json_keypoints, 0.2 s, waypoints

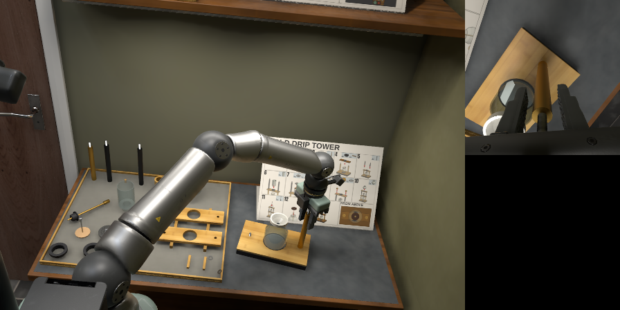R 488 -503 929, 0 0 -100, -85 -53 0, 34. Base. Camera -552 -232 1910, 81 -1 -59, 4 -100 8
{"arm": {"points": [488.0, -503.0, 1048.7, 511.1, -488.5, 928.8, 465.5, -517.0, 928.6]}, "base": [0.0, 0.0, 0.000]}

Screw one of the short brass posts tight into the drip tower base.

{"arm": {"points": [489.2, -503.3, 1048.7, 503.9, -480.4, 928.8, 474.7, -525.5, 928.6]}, "base": [0.0, -0.1, 0.000]}
